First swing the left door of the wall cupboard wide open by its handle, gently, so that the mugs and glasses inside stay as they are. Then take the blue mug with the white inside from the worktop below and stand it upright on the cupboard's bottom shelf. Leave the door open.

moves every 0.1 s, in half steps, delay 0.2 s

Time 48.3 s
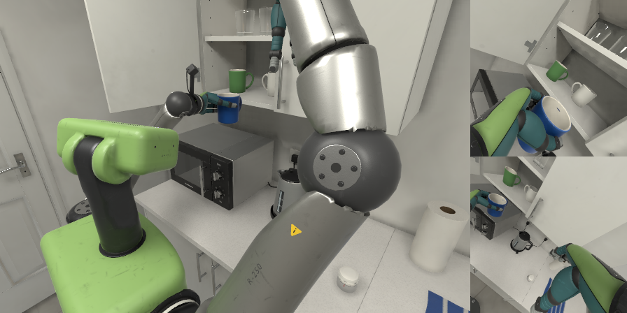C526 R524512376500600500557500582096t515488623i521606624m504606625r487607622l472604602e526531307 L493553474590526535536499407074t515495625i521403627m504410625r487409622l473408608e408600467

hold
L498496500
hold
hold
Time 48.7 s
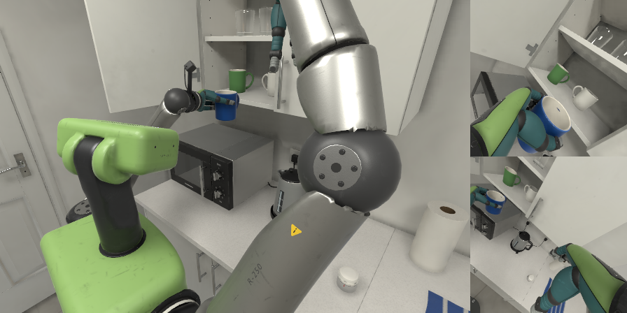C526 R524512376500600500557500582096t515488623i521606624m504606625r487607622l472604602e526531307 L492551476590526536537499407074t515495625i521403627m504410625r487409622l473408608e407599467

L500496502
L500490504
L498486506500498500500
L498484506
L498482508500498500500
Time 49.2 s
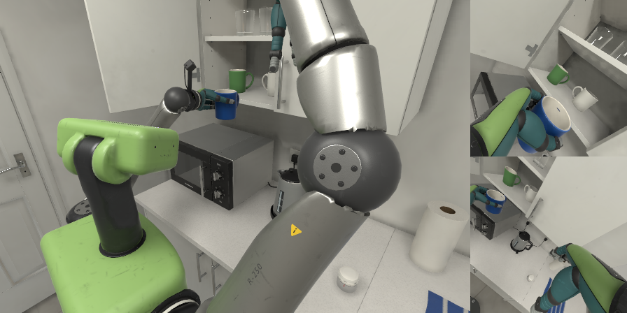C526 R524512376500600500557500582096t515488623i521606624m504606625r487607622l472604602e526531307 L491550476590526536537499407074t515495625i521403627m504410625r487409622l473408608e407599467

L498480510500498500500
L498478514500496500500i499509502r501502500
L500476516
L502472516500496500500e506480498
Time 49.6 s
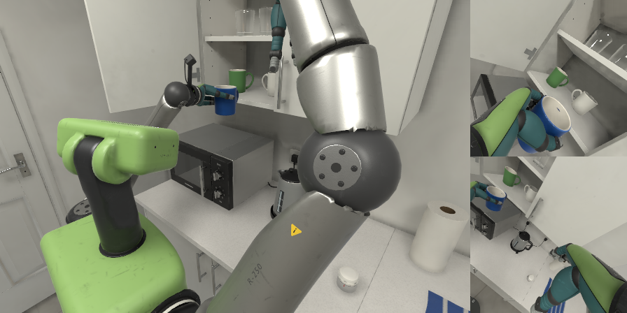C526 R524512376500600500557500582096t515488623i521606624m504606625r487607622l472604602e526531307 L491546478589526537539499408074t515495625i521403627m504410625r487409622l473408608e409597467

L502472520500494500500
L505474526502490500500
L511478532502488500500
L519480536500488500500
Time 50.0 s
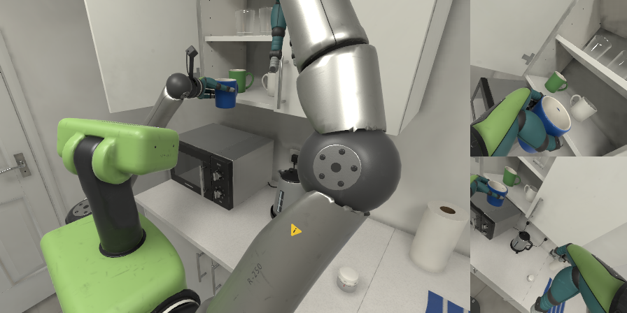C526 R524512376500600500557500582096t515488623i521606624m504606625r487607622l472604602e526531307 L491541482588526540542499409074t515495625i520403627m504409625r487409622l473408608e411593466

L525484537500486500500
L527486537500484500500
L527492535500484500500
L527496533500484498500e526486493
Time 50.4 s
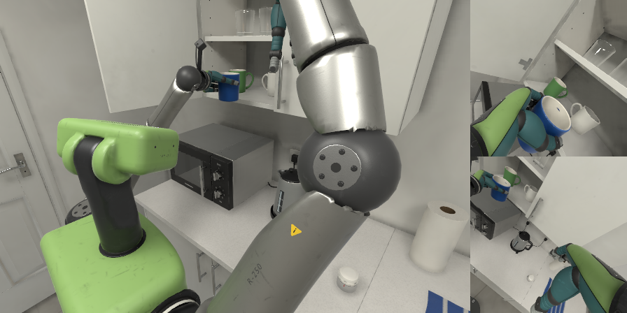C526 R524512376500600500557500582096t515488623i521606624m504606625r487607622l472604602e526531307 L495537490583527548550499414074t515495625i520403627m504409625r487409622l473408608e416589465

L525498529502484498500
L525498527502484500500
L527500527500484500500
L527502527500484500500
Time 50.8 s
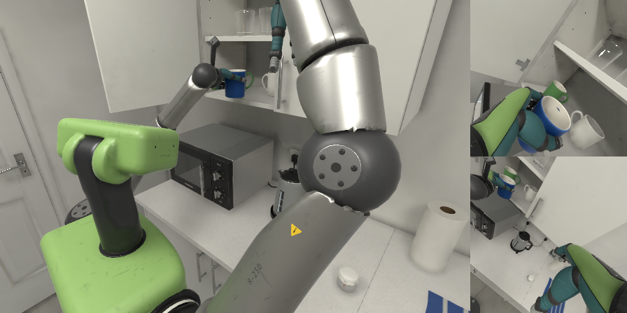C526 R524512376500600500557500582096t515488623i521606624m504606625r487607622l472604602e526531307 L501536498577526558560499420074t515495625i520403627m504409625r487409622l473408608e423586464

L527502527500484500500
L527500527500486500500
L529502525500488500500
L527502525500490498500
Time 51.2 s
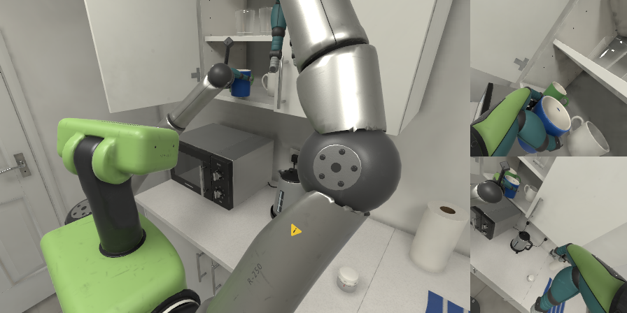C526 R524512376500600500557500582096t515488623i521606624m504606625r487607622l472604602e526531307 L506536505570526567569499428074t515495625i520403627m504409625r487409622l473408608e431584461

L525500525500492498500e524488487
L523502523502494500500e520488490
L521504522502496500500
L518506520500496500500
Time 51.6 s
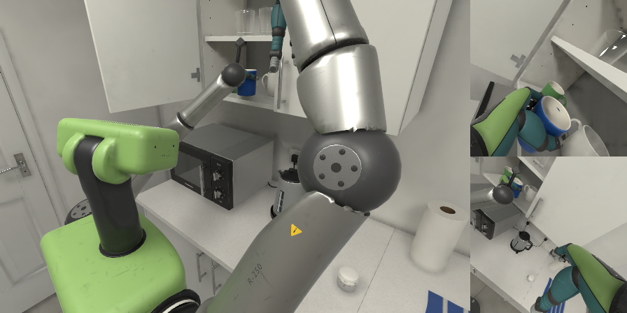C526 R524512376500600500557500582096t515488623i521606624m504606625r487607622l472604602e526531307 L512537511564526572575499434074t515495625i520403627m504409625r487409622l473408608e437582458

L514504516500496500500
L512502512
L510502510500498500500
L508502510
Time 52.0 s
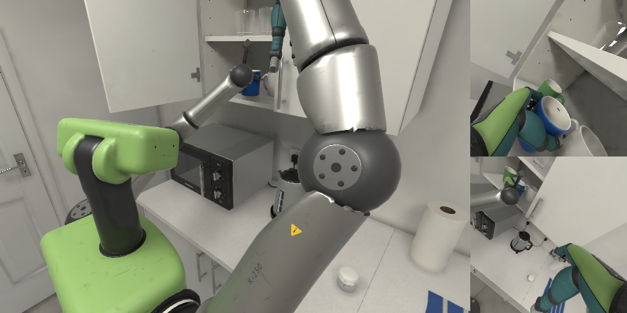C526 R524512376500600500557500582096t515488623i521606624m504606625r487607622l472604602e526531307 L516538515562526574577499436074t515495625i520403627m504409625r487409622l473408608e442581456

L506502506
L502500504
hold
hold
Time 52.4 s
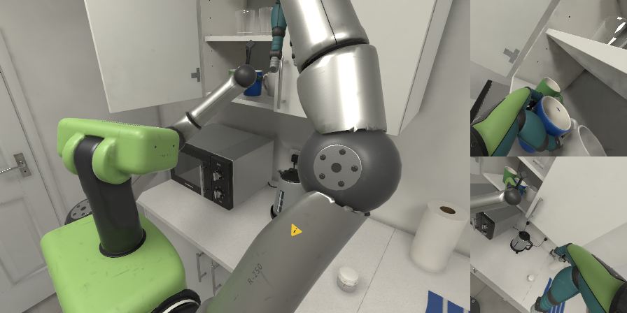C526 R524512376500600500557500582096t515488623i521606624m504606625r487607622l472604602e526531307 L518538517561526575577499437074t515495625i520403627m504409625r487409622l473408608e444581455

hold
L498500498
L498502498
L500504500
L500506500
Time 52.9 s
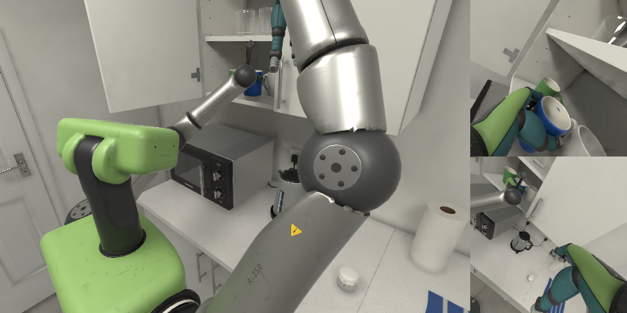C526 R524512376500600500557500582096t515488623i521606624m504606625r487607622l472604602e526531307 L518539517561526575577499437074t515495625i520403627m504409625r487409622l473408608e444581455

L500506500
hold
L500502498t501472497i501509502
L500502498
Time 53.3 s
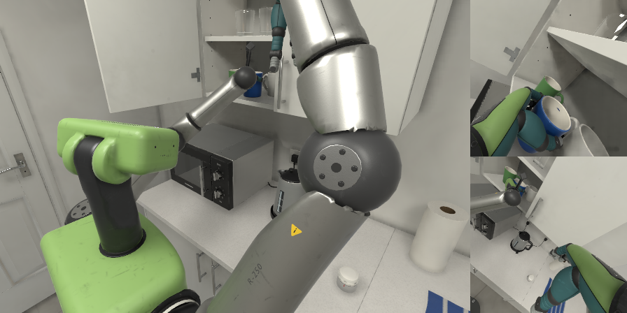C526 R524512376500600500557500582096t515488623i521606624m504606625r487607622l472604602e526531307 L518540518561526575577499437074t515495625i520403627m504409625r487409622l473408608e443582456

L500502500
L500502500
L498502500
L498504500
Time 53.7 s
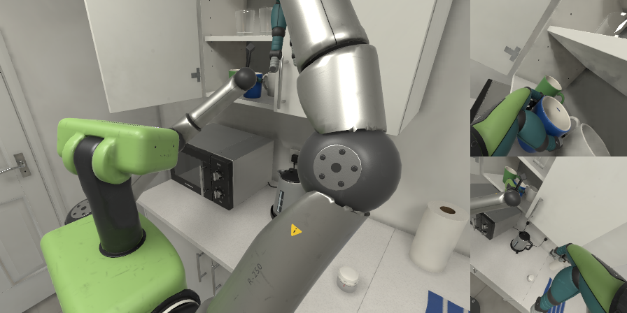C526 R524512376500600500557500582096t515488623i521606624m504606625r487607622l472604602e526531307 L518541518561526575577499437074t514495625i521403627m504410625r487409622l473408608e443583456

hold
hold
L502504502
L500506502
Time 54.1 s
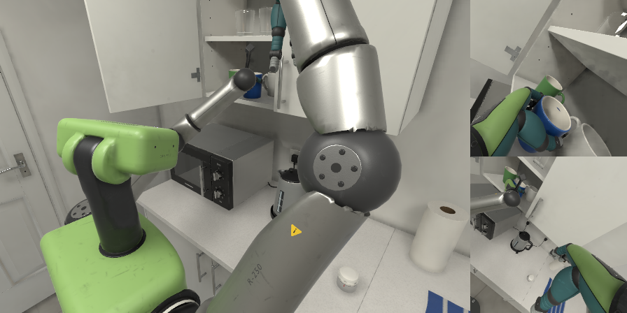C526 R524512376500600500557500582096t515488623i521606624m504606625r487607622l472604602e526531307 L518541517561526575577499437074t515495625i521403627m504410625r487409622l473408608e443583457

L500498500
hold
hold
L500500500
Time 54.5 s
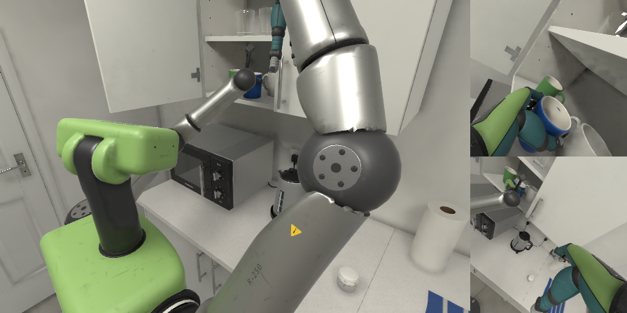C526 R524512376500600500557500582096t515488623i521606624m504606625r487607622l472604602e526531307 L518541517561526575577499437074t515495625i521403627m504410625r487409622l473408608e443583457

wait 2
Lt501486500i500504501m500506500r500501500l500499500
Lt501500500i500501500m500501500r500501500l500499500
Lt500501500i500499500m500499500r500499500
L502500500t500501500i500499500m500498500r500498500l500499500
Lm500497500r500496500l500497499
Lt500501500i500499500m500497500r500496500l500497499
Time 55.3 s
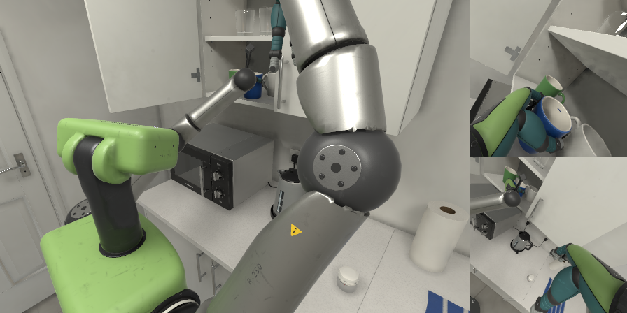C526 R524512376500600500557500582096t515488623i521606624m504606625r487607622l472604602e526531307 L518541517561526575577499437078t515499624i521403627m504409626r487409622l473408608e443583456

Lt500510500i500497499m500489500r500491500l499491496
Lt500514499i500494499m500487500r500489500
Li500493497r500490500l499492496
Li500495499r500495500
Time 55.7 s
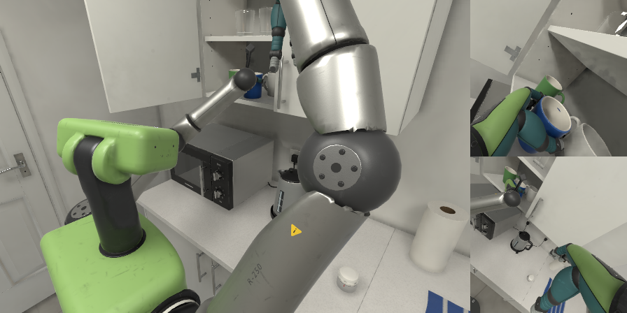C526 R524512376500600500557500582096t515488623i521606624m504606625r487607622l472604602e526531307 L518541517561526575577499437086t515502625i521401626m504403626r487403622l473403606e443583456

hold
hold
hold
hold
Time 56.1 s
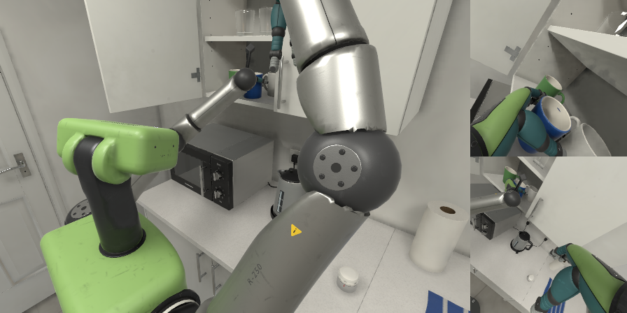C526 R524512376500600500557500582096t515488623i521606624m504606625r487607622l472604602e526531307 L518541517561526575577499437096t515513623i521394624m504394626r487393622l472395602e443583456

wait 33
L498500498
L494500492
L490498488
L488498486
L488498484
L486498482500502500500
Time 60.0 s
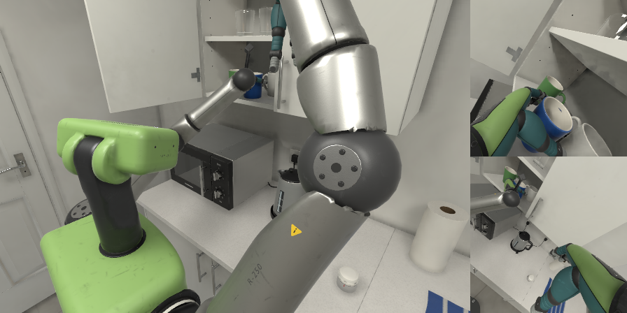C526 R524512376500600500557500582096t515488623i521606624m504606625r487607622l472604602e526531307 L517541516561526575577499437096t515513623i521394624m504394626r487393622l472395602e442583457

L481496478
L477496475500504500500
L477496471
L475496469498506500500
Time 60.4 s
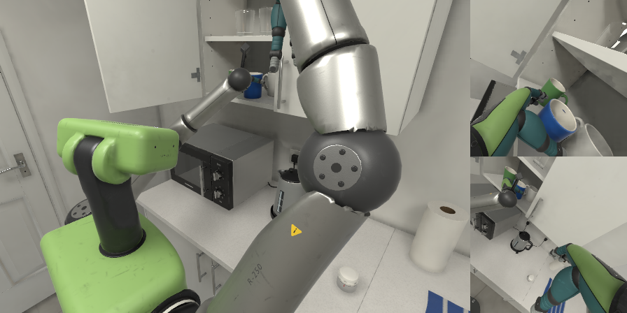C526 R524512376500600500557500582096t515488623i521606624m504606625r487607622l472604602e526531307 L513540512562526574577499436096t515513623i521394624m504394626r487393622l472395602e439584458

L471496465500510500500e466504513
L467496465502512500500e458506515
L467496467502516498500
L473498471504518496500
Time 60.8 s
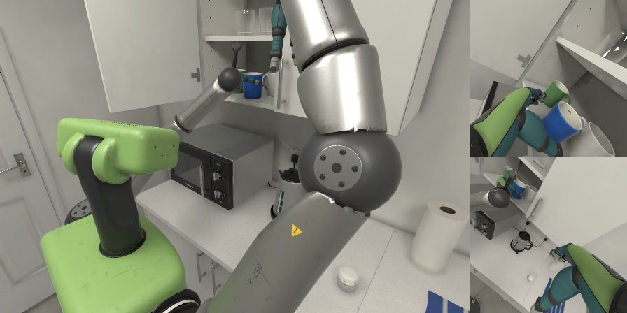C526 R524512376500600500557500582096t515488623i521606624m504606625r487607622l472604602e526531307 L508539505566526571573499432096t515513623i521394624m504394626r487393622l472395602e433586461

L473500471504520494500
L469502469504520494500
L465502467506520494500
L465504463506520494500e448520511
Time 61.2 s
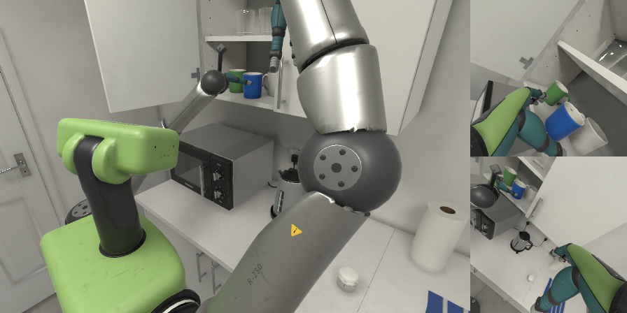C526 R524512376500600500557500582096t515488623i521606624m504606625r487607622l472604602e526531307 L502539497575522562564499423096t515513623i521394624m504394626r487393622l472395602e425589464

L463506461504518492500
L463512461504518492500
L465516463504518492500
L467518465504514494500
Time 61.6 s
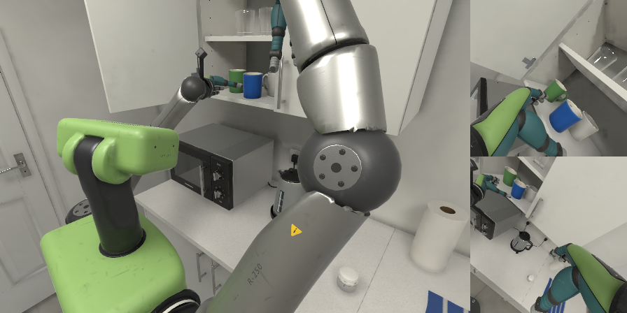C526 R524512376500600500557500582096t515488623i521606624m504606625r487607622l472604602e526531307 L494539489584515552553499415096t515513623i521394624m504394626r487393622l472395602e414594467

L471518467504512494500e454522501
L475518469504512492500
L477518473502510494500
L479516474502508494500
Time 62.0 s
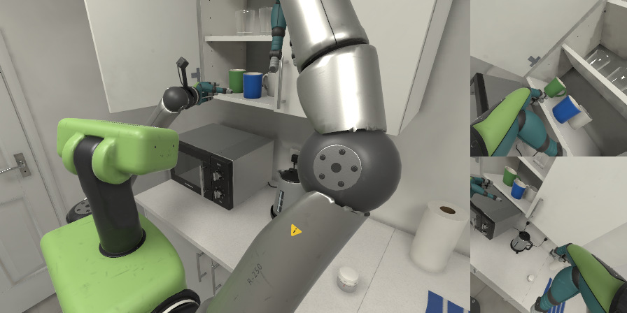C526 R524512376500600500557500582096t515488623i521606624m504606625r487607622l472604602e526531307 L487543481590509542542499409096t515513623i521394624m504394626r487393622l472395602e404601467

L481514478502508494500
L484514480502506496500
L488512484502506498500
L492510486502504498500
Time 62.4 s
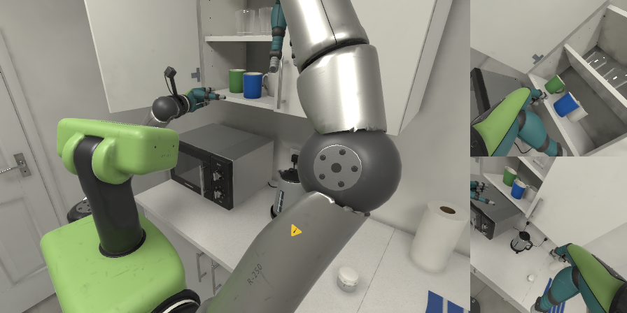C526 R524512376500600500557500582096t515488623i521606624m504606625r487607622l472604602e526531307 L483546475593503536536499407096t515513623i521394624m504394626r487393622l472395602e397605467

L492508490500502498500
L492506494500502498500
hold
hold
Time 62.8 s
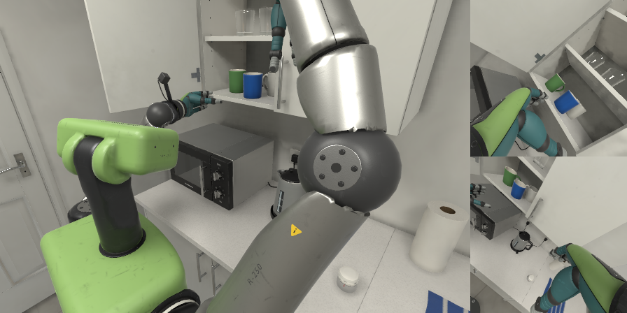C526 R524512376500600500557500582096t515488623i521606624m504606625r487607622l472604602e526531307 L480548472594501534534499406096t515513623i521394624m504394626r487393622l472395602e393607467

hold
hold
hold
hold
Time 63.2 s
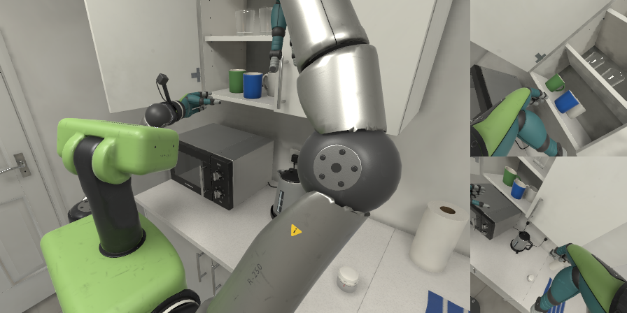C526 R524512376500600500557500582096t515488623i521606624m504606625r487607622l472604602e526531307 L480549471594501533533499406096t515513623i521394624m504394626r487393622l472395602e392607466

hold
hold
hold
hold
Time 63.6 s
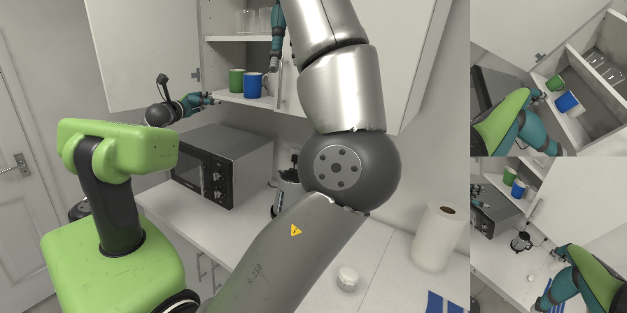C526 R524512376500600500557500582096t515488623i521606624m504606625r487607622l472604602e526531307 L480549471594501533533499406096t515513623i521394624m504394626r487393622l472395602e392607466

hold
hold
hold
hold
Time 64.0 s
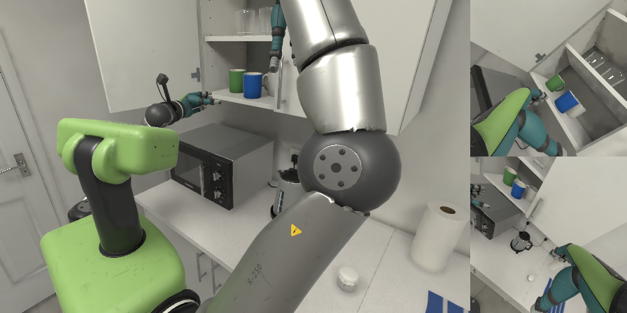C526 R524512376500600500557500582096t515488623i521606624m504606625r487607622l472604602e526531307 L480549471594501533533499406096t515513623i521394624m504394626r487393622l472395602e392607466

done
